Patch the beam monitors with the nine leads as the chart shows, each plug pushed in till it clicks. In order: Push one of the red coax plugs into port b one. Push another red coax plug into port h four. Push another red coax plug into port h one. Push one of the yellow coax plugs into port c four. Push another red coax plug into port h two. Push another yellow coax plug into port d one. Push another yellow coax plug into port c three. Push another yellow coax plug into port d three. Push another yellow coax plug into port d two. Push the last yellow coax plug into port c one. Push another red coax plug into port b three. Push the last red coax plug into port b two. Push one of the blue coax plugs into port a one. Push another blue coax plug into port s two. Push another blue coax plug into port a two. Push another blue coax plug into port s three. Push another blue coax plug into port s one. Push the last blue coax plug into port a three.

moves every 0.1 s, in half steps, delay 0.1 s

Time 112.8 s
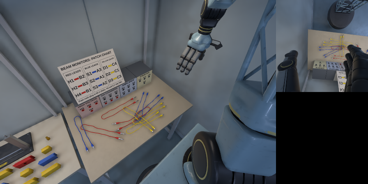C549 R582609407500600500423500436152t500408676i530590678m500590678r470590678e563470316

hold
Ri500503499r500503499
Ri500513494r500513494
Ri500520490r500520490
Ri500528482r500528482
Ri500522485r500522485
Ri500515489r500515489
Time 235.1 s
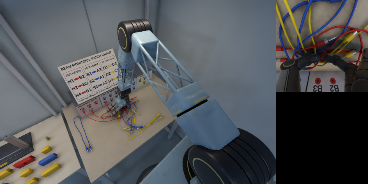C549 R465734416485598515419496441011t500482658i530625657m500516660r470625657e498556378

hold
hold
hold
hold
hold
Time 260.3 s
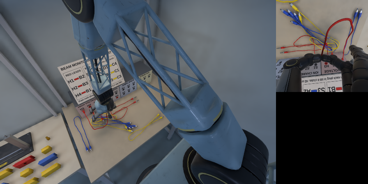C549 R444677373482596521411493456000t500488658i530595677m500507661r470595677e483502329

R497356500e562404415
R501352501
R501350501
R501354504
R500398503
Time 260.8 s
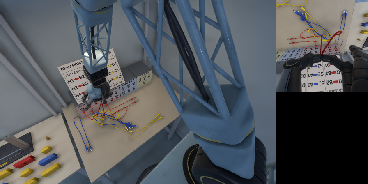C549 R444644373482596521411493456000t500488658i530595677m500507661r470595677e501480308

hold
R499540501
R497604503
R501644501
R501652499
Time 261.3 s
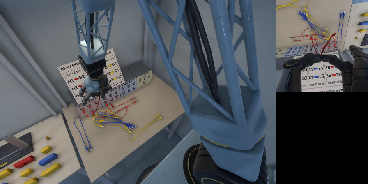C549 R443647374482596521410493456000t500488658i530595677m500507661r470595677e495486314

R501648499
R500644497
R499642499
R497640500
R497640500
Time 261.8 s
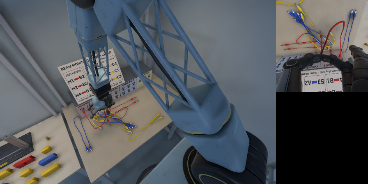C549 R443684374483596521410494456000t500488658i530595677m500506661r470595677e478511333

R497614497e464596557
R500564497e485554535
R501492501
R503424497
R504378496
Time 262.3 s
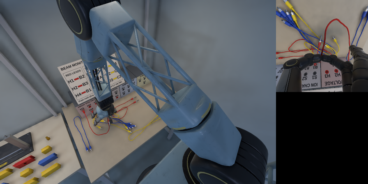C549 R443696374482596521410493456000t500488658i530595677m500506661r470595677e475518338

R506362497
R507360499
R504360499
R499356499
R497352497
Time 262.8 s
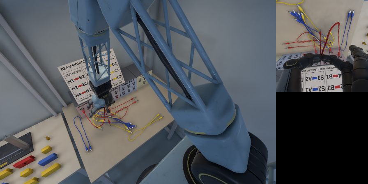C549 R444661373482596521411493456000t500488658i530595677m500506661r470595677e491491320

R497352497e565420406
R499378499
R499432499
hold
R497502503
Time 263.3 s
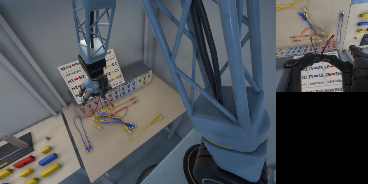C549 R444637372482596521411493456000t500488658i530595677m500506661r470595677e502479306

hold
hold
hold
hold
hold
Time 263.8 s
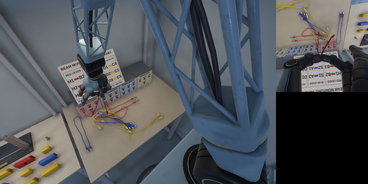C549 R443638372482596521410493456000t500488658i530595677m500506661r470595677e502479306

hold
hold
hold
hold
hold
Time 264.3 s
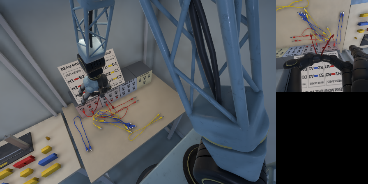C549 R443638372482596521410493456000t500488658i530595677m500506661r470595677e502479306

hold
hold
hold
hold
hold
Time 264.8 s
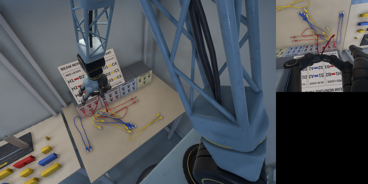C549 R443638372482596521410493456000t500488658i530595677m500506661r470595677e502479306

hold
hold
hold
hold
hold
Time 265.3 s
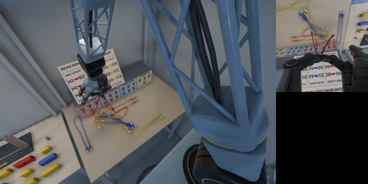C549 R443638372482596521410493456000t500488658i530595677m500506661r470595677e502479306

hold
hold
hold
hold
hold
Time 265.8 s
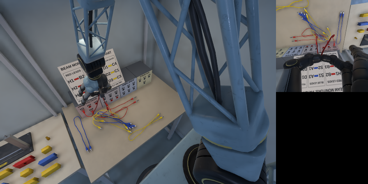C549 R443638372482596521410493456000t500488658i530595677m500506661r470595677e502479306

hold
R503508486500504500500
R507520470500508500500
R511532446500516500500
R512542431499522501500
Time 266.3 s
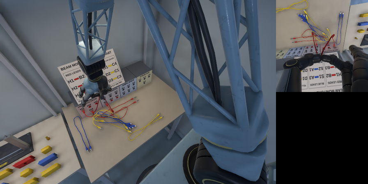C549 R445641367483596522408493461000t500488658i530595677m500506661r470595677e499479303

R515548419499528501500
R517550418500530500500
R515550416500534500500
R515552416499538501500
R511554421499540501500
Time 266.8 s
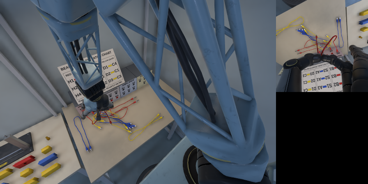C549 R448652348488596525402491485000t500488658i530595677m500506661r470595677e486483288

R507560428499542501500
R497574438497544500500
R488584449499544501500
R480590463499544501500
R477590472499544501500
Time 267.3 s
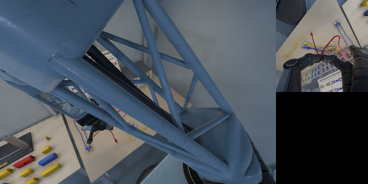C549 R448671332496596526403490523000t500487658i530595677m500506661r470595677e467498275

R469588475500544503500
R465588473500544503500
R460588469499544504500e433596448
R459588471499542504500e439600445
R459586473500540503500e446602444
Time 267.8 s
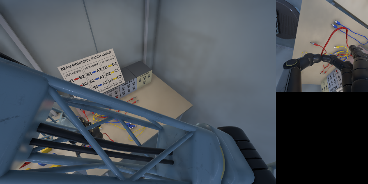C549 R439693325505597525420489559000t500487658i530595677m500506661r470595677e448523262

R459586476500540503500e453604448
R459586476501538504500e460604449
R460586478501534504500e467604451
R460586478500530503500
R462586482500526503500
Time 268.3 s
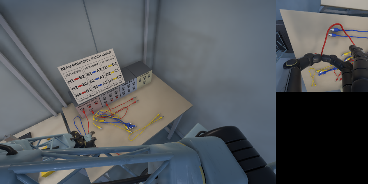C549 R429716319512597523445487582000t500487658i530595677m500506661r470595677e438551248

R466578486500520503500
R472566486500514503500
R480548489
R487532493
R496516499
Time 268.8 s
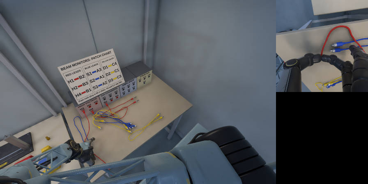C549 R422733315514597522456487589000t500487658i530595677m500506661r470595677e435568244

hold
R500500500
hold
hold
hold
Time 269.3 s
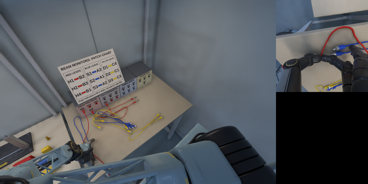C549 R421734315513597522456486589000t500487658i530595676m500506661r470595677e435568245

hold
hold
hold
hold
hold
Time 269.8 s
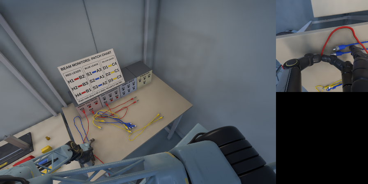C549 R421734315513597522456486589000t500487658i530595676m500506661r470595677e435568245

hold
Rt500513494i500503499m500479487r500503498
Rt500492508i500514492m500506507r500514492
Rt500459517i500523486m500541516r500517491
Rt500450516i500519488m500555515r500522486
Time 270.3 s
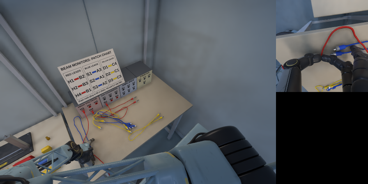C549 R421734315513597522456486589010t500481665i530607670m500514669r470606671e435568245

Rt500456511i500516489m500549508r500518487
Rt500452506i500510492m500530502r500513490
Rt500449501i500507494m500513500
Rt500447498
Rt500448494
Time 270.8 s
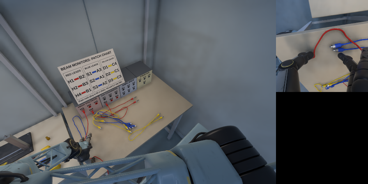C549 R420730316513597520456488589091t500451675i530624658m500566678r470624657e435565247

Rt500455491
Rt500467492
Rt500484495
Rt500498500
Rt500508504
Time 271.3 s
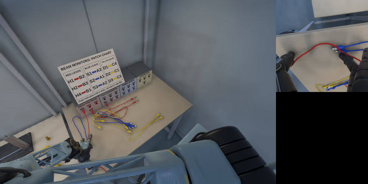C549 R421732315515597518456490589143t500401667i530625657m500567678r470625657e434567248

Rt500515506
Rt500522508
Rt500526509m500499500
Rt500531509
R500504506t500536508
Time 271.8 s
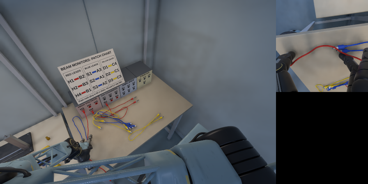C549 R421732314516598516456493589137t500406669i530625657m500567678r470625657e434566248

R500482508514502506500t500540507
R500452508513492507500t500536505e517468449
R501418501509478506500t500502502e524424465
R504394499501464504500t500489500e528386506
R511400517496454504500t500489499e529370559
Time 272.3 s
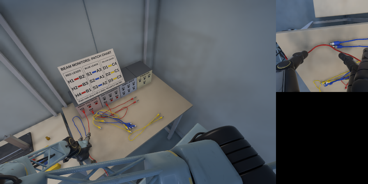C549 R421717315510597521445488582109t500434677i530625657m500566678r470625657e438551246

R519416532494450503500t500499499i500499501m500490500e530376597
R523430539493450501500t500501499i500500499m500501500e533390617
R529452545492452500500i500500499m500502500e529420621
R534474554490454499500i500501499e525446623
R536488558490456499500e526462627
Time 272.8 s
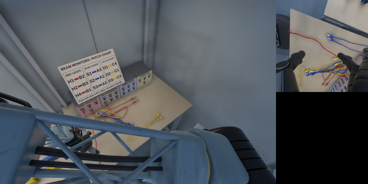C549 R427702323500598517417491555110t500432676i530624657m500565678r470625657e446527274

R533488561492456500500e532466627
R537490562493454499500e536474623
R539490563491450497500e539478620
R543494570490448496500e543486619
R549492582490442496500e547488614
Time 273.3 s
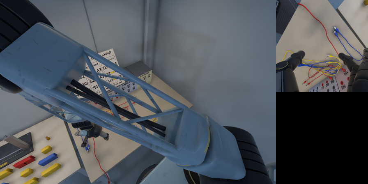C549 R435699339497599510401495516111t500431676i530625656m500566678r470625657e455520304

R554494590490438493500e549496607
R554494593491444494500e543500593
R547494589493454496500e536504575
R537496571496468496500e527504552
R526498548499480496500e516506532
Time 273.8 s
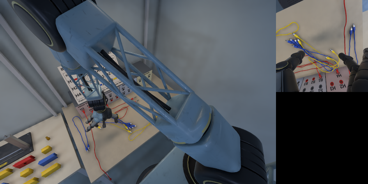C549 R448698361498600501405499470111t500431676i530625656m500566678r470625657e465520326

R513498524e506504514
R503498508500498500500e500502503
Re499502499
hold
hold
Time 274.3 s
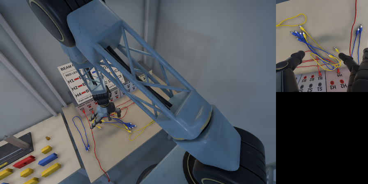C549 R450697366499600501407500464111t500431676i530625656m500566678r470625657e466520328

hold
hold
hold
hold
hold
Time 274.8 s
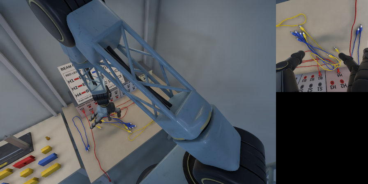C549 R450697366499600501407500464111t500431676i530625656m500566678r470625657e466520328

hold
hold
hold
hold
hold
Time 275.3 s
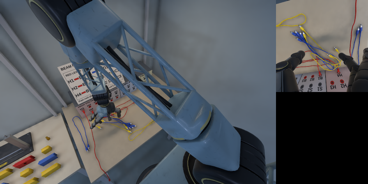C549 R450697366499600501407500464111t500431676i530625656m500566678r470625657e466520328

hold
hold
hold
hold
hold
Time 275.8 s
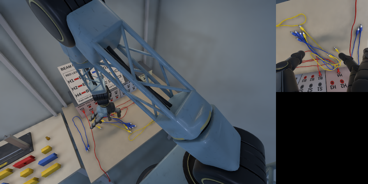C549 R450697366499600501407500464111t500431676i530625656m500566678r470625657e466520328

hold
hold
hold
R492502500499510501500t500503500m500499500
R482504502501524504500t500507500m500495500
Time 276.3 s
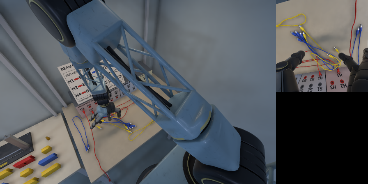C549 R450697366499600501407500464111t500431676i530625656m500566678r470625657e466520328

R470504502506542511500t500510500m500492500
R466506500510554518500t500511500m500489500
R469506500514562523500m500488500
R473508499519566524500m500488500
R473508499521570521500t500505500m500488496e554508576
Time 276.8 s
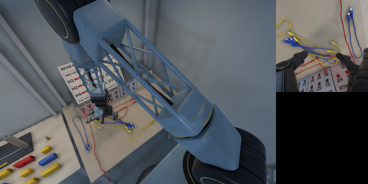C549 R443699366489599511401488506087t500443676i530625656m500553678r470625657e472520336

R473508499521572518500t500506500m500489491e526522551
R469510497520572514500t500507500m500489486e490528513
R469510497518574510500t500509495m500490486e475532497
R469512497513574507500t500510490m500490491e473536499
R472514500506574506500t500511485m500490496e479538507
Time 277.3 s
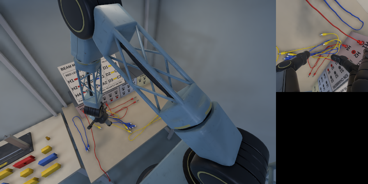C549 R434702366494593536430471565056t500454672i530625656m500533661r470625657e471526341

R472516503499574507500t500511486m500490499e486538514
R472520503492574509500t500510490m500494499
R473520502486572511500t500507495m500495499
R476522504482570516500t500505499
R477524506480568523500t500504500m500498500
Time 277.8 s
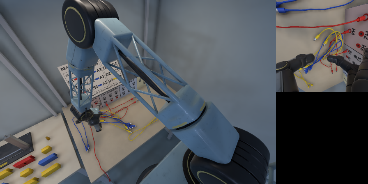C549 R428707366507596527487474596032t500468657i530625656m500523660r470625657e472536349

R477526506482566527500t500505501
R480526503487558524500t500506501e509518520
R483526503493550521500t500504499i500498502m500496498r500499501
R486522500497538514500t500500501i500500501m500500501r500500499
R489518500500526508500t500499500m500500501
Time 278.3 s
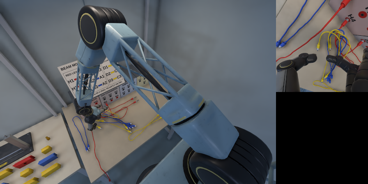C549 R423713366500599516535485592024t500474657i530624657m500521659r470625657e473541353

R494512503500514503500t500501501m500502501
Rt500502500r500503497
Rr500503497
Rr500503497
hold
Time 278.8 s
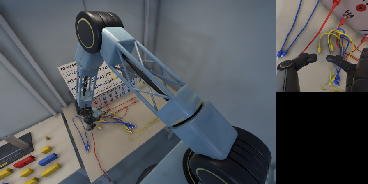C549 R422715367499599516544486589024t500475658i530624658m500523660r470619662e472542353

Rr500503497
Rr500503497
Rr500503497
Rr500503497
hold
Rr500505496
R501504499r500506495
R503518500
R503536500r500505496
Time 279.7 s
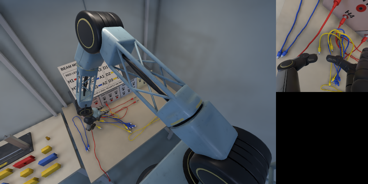C549 R422716367499599516543486589024t500475658i530624658m500523660r470619662e471543353

R504556501500498500500r500505496
R506568503r500505496
R506570503501498501500r500503497e470554490
R504560501501498501500e470550487
R501544501e479536490
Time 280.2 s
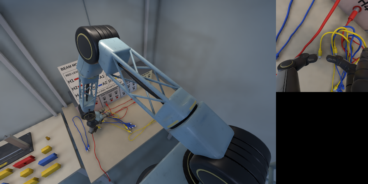C549 R423731367499599516542486590024t500475658i530624658m500523660r470623658e466556352

R500528500e486522492
R500514503e493512496
Re497502497
Ri500501498
hold
